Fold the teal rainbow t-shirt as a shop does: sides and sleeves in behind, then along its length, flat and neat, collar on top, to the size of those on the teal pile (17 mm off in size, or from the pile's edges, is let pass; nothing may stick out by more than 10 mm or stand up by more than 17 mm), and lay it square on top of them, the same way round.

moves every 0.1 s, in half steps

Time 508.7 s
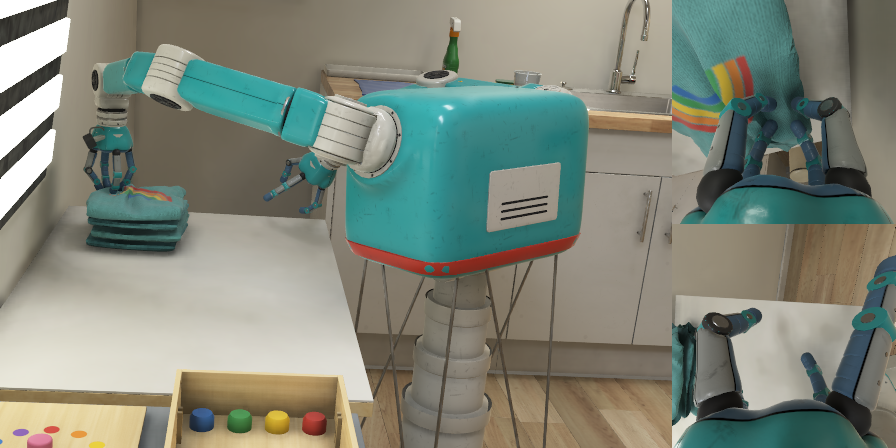C516 R489630766448575541559567454066t500460623i596500608m500539623r403500608e565572796 L397623732500600500413500451026t500520624i520500623m500480623r480500623e437557672

L501512498
L503506499
L503504499
hold
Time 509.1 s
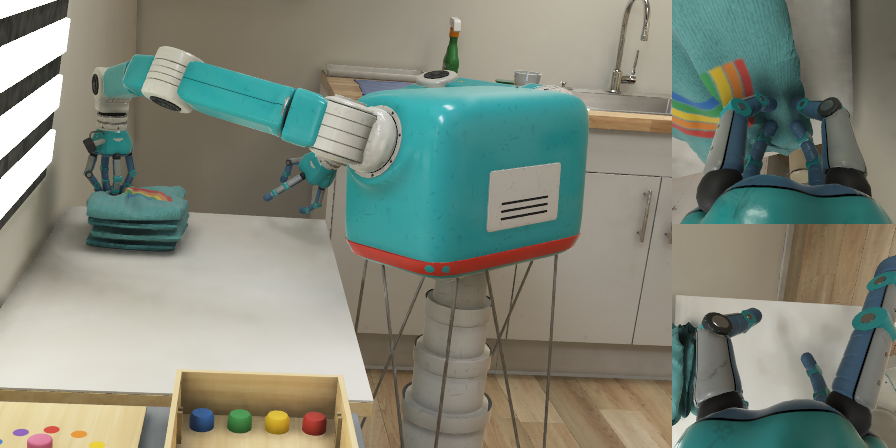C516 R489630766448574541559567454066t500460623i596500608m500539623r403500608e565572796 L397625732500600500413500451026t500520624i520500623m500480623r480500623e436558672

hold
Li500500501
hold
L501496498t500500499m500499500
L501482498
L501466498i501500500
L503460499
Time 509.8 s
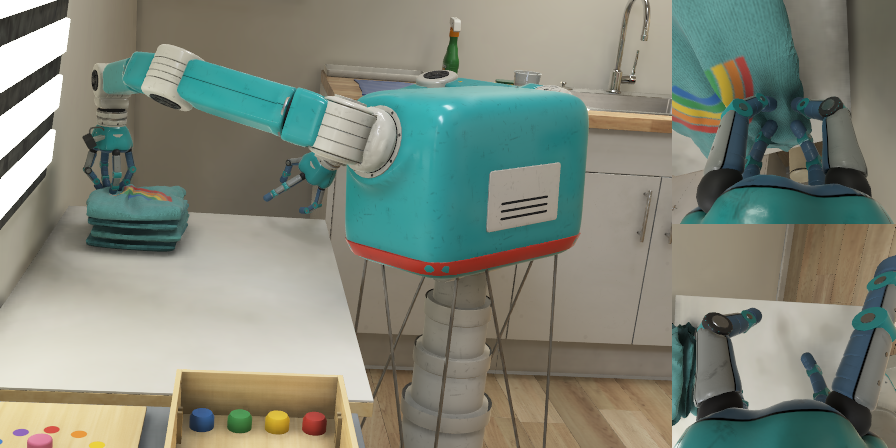C516 R489630766448575541559567454066t500460623i596500608m500539623r403500608e565572796 L397623732500600500413500451026t500520623i520500624m500480623r480500623e436557672

L503464499
L499474489
L498480479t500500501
L499486468
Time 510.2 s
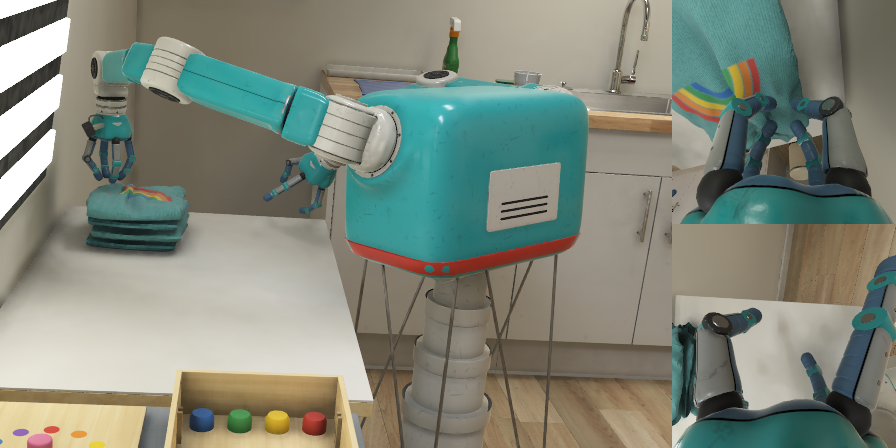C516 R489630766448575541559567454066t500460623i596500608m500539623r403500608e565572796 L397616730500600500413500451027t500520623i520500623m500480623r480500623e436554669

L501494465
L500506466
L499514468
L500520479
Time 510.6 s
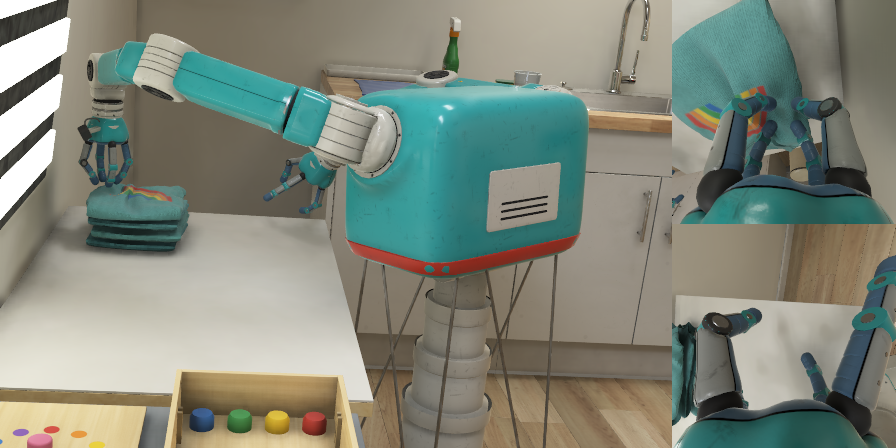C516 R489630766448575541559567454066t500460623i596500608m500539623r403500608e565572796 L396618723500600500413500451027t500520624i520500623m500480623r480500623e434552662

L500524494
L502524501
L502520501
L501514498
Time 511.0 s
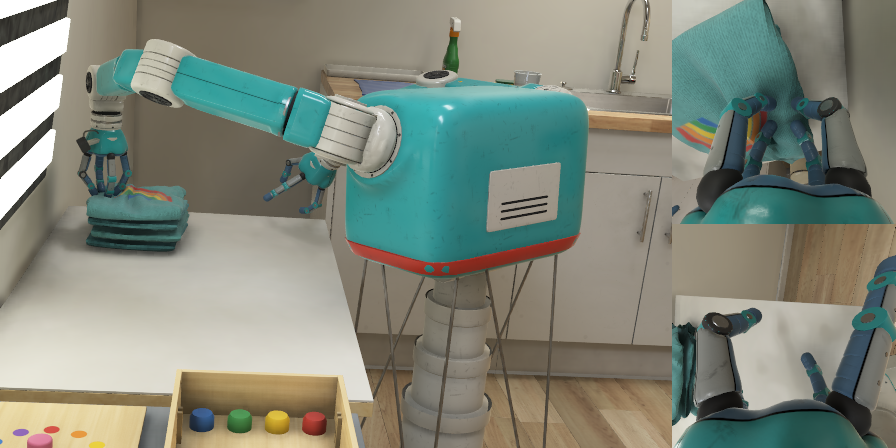C516 R489630766448575541559567454066t500460623i596500608m500539623r403500608e565572796 L396623722500600500413500451027t500520624i520500623m500480623r480500623e434555661

L501508498
L503506499
L503504499
L501502498
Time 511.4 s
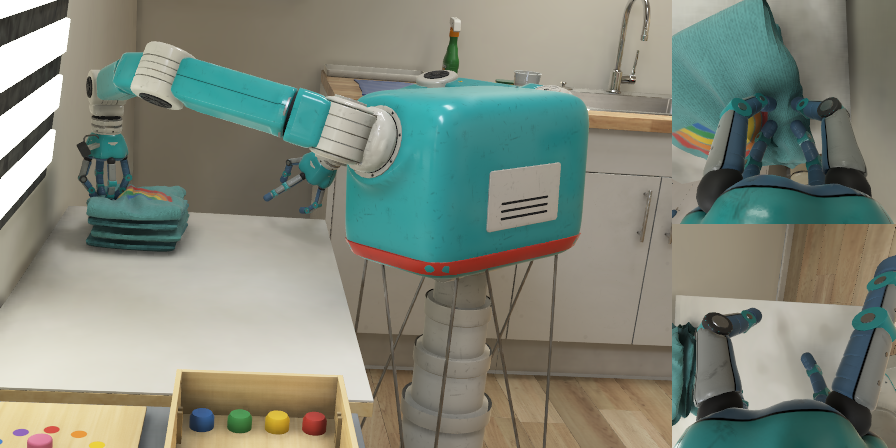C516 R489630766448574541559567454066t500460623i596500608m500539623r403500608e565572796 L396625722500600500413500451026t500520624i520500623m500480623r480500623e434555662

Li499500500
Lt500500499
Lm500501500
hold
Lt500501500i501500500
L501498498
L501482498r500500501e501490503
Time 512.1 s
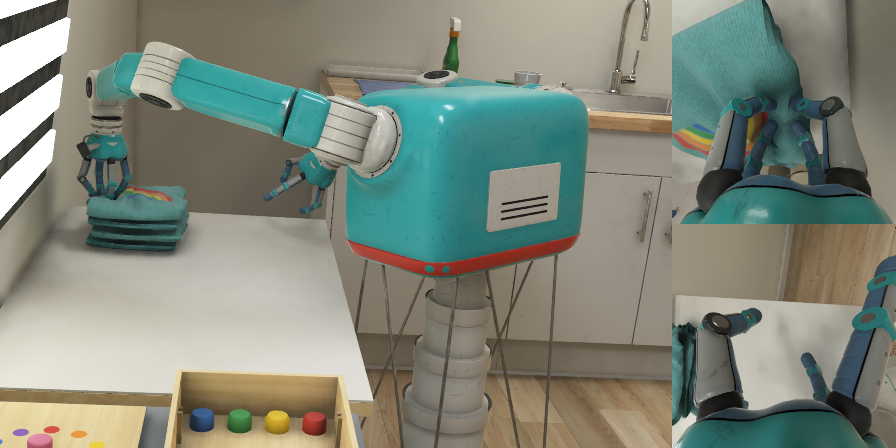C516 R489630766448575541559567454066t500460623i596500608m500539623r403500608e565572796 L396625722500600500413500451026t500520623i520500623m500481623r480500623e434555662

L501466498t500501501e504480501
L501460498t500500501
L501464498
L504474489r500500499
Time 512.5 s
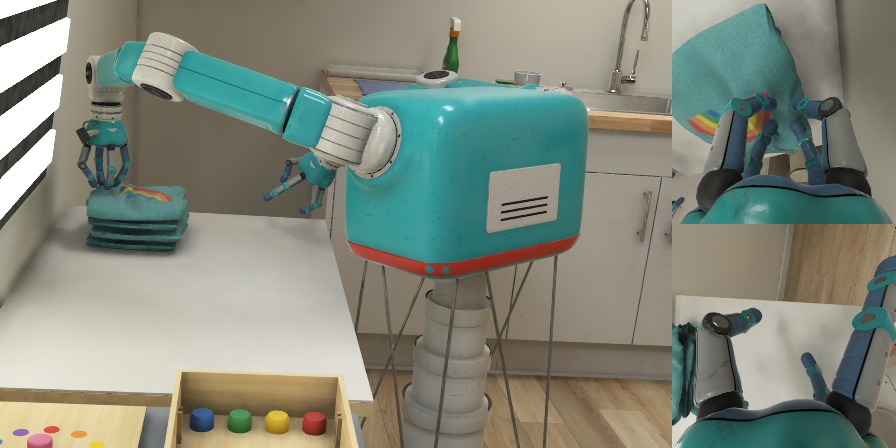C516 R489630766448575541559567454066t500460623i596500608m500539623r403500608e565572796 L396617722500600500413500451026t500520623i520500623m500481623r480500624e434552661

L505480478
L505486470
L505494464
L505504464
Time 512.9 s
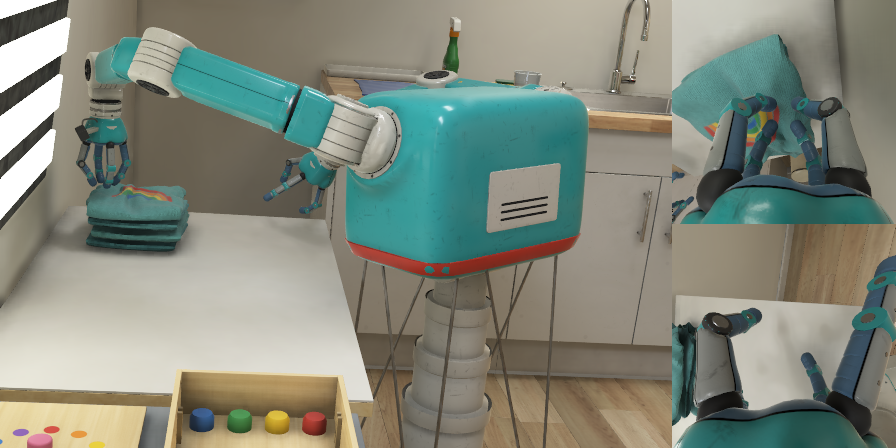C516 R489630766448574541559567454066t500460623i596500608m500539623r403500608e565572796 L397616715500600500413500451026t500520623i520500623m500481623r480500623e434549654

L506512468
L504522480
L501526490
L501524498
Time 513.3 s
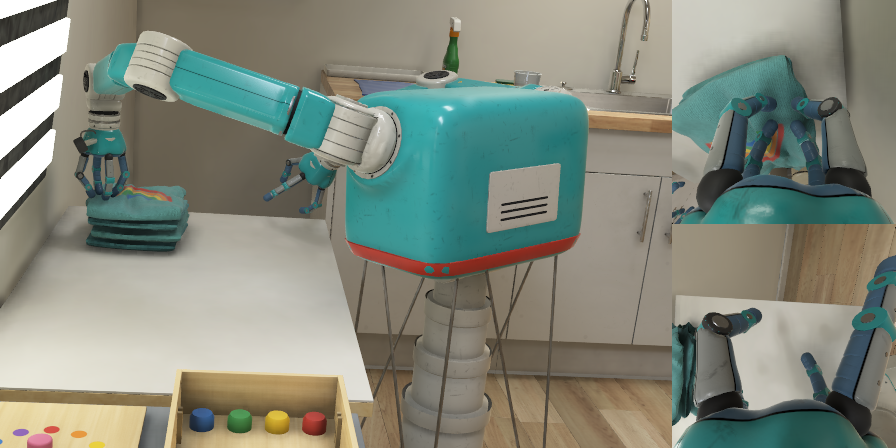C516 R489630766448575541559567454066t500460623i596500608m500539623r403500608e565572796 L397621712500600500413500451026t500520623i520500623m500481623r480500623e433550650

L502520501
L503516499m500499500
L501512498
L501506498
